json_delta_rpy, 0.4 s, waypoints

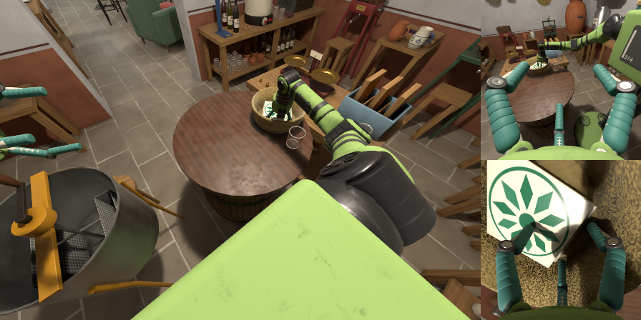R 475 -555 46, 17 -17 -97, -96 -25 -12, 90. L 448 78 404, -29 -95 -10, -88 22 42, 102. Camera 106 -43 598, 44 -34 -83, -61 -79 0

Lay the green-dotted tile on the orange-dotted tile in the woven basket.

{"right": {"position": {"x": -19.7, "y": 19.9, "z": 110.7}, "rotation": {"roll": -16.2, "pitch": -15.0, "yaw": 2.0}}, "left": {"position": {"x": 0.1, "y": -0.1, "z": -0.3}}}
